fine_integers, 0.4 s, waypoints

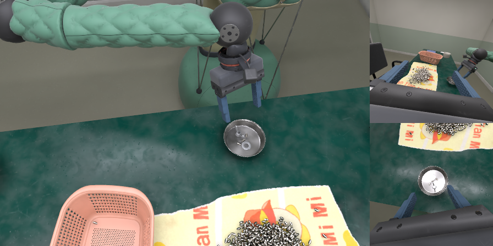R 607 -209 99, 43 16 -89, 35 -94 0, 77. L 836 126 302, 13 -99 -7, -99 -12 -8, 110. Camera 976 -416 759, -47 9 -88, 15 99 2
60712,-20934,9936,-29230,-5200,-7172,7726,83626,12622,30221,13207,-12637,13249,11000

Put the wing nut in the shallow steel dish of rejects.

56987,-21140,14251,-29228,-5200,-7168,11000,83637,12622,30249,13205,-12638,13257,11000
